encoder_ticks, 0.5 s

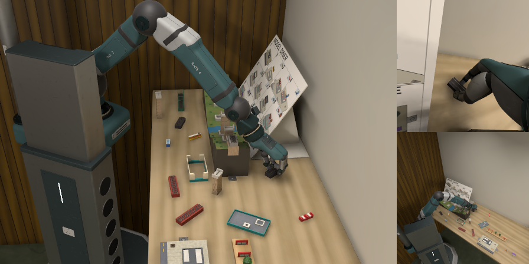R joints 89 37 100 4 19, 101 -626 16, 20 -5 -98, -23 -97 0, 10, tips 15 28 124, 15 63 125, 6 43 70. Torso joints 581. Base. Camera -1026 -845 867, 78 33 -54, 39 -92 1
3056,2469,3189,2095,2263,10,15,28,124,15,63,125,6,43,70,581,0,0,2048

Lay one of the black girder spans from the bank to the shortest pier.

3055,2405,3174,2175,2263,0,17,39,121,17,53,122,7,44,65,581,0,0,2048
